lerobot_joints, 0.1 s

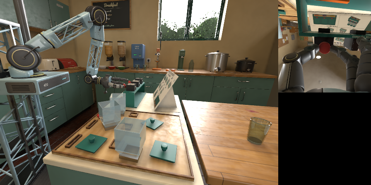R joints -29 51 18 139 54 -97 -91, 588 224 158, 96 -20 -17, 21 98 0, 28, tips 0 -27 175, 30 95 176, 0 25 178, -30 94 176. Torso joints 494. Base. Camera 651 -780 394, 7 96 -28, 100 -7 1
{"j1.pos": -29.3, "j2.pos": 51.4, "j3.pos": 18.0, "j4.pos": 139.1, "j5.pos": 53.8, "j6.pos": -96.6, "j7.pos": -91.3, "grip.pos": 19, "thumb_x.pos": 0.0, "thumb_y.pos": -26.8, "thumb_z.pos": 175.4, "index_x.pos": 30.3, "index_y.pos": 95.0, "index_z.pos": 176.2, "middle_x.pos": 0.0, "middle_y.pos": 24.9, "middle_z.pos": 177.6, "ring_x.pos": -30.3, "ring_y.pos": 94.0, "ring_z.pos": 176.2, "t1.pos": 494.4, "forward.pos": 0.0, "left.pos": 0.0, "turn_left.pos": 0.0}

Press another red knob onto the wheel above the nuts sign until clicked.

{"j1.pos": -29.3, "j2.pos": 51.4, "j3.pos": 18.0, "j4.pos": 139.1, "j5.pos": 53.8, "j6.pos": -96.6, "j7.pos": -91.3, "grip.pos": 19, "thumb_x.pos": 0.0, "thumb_y.pos": -27.3, "thumb_z.pos": 175.2, "index_x.pos": 30.3, "index_y.pos": 95.1, "index_z.pos": 175.5, "middle_x.pos": 0.0, "middle_y.pos": 25.9, "middle_z.pos": 177.6, "ring_x.pos": -30.3, "ring_y.pos": 94.1, "ring_z.pos": 176.2, "t1.pos": 494.4, "forward.pos": 0.0, "left.pos": 0.0, "turn_left.pos": 0.0}
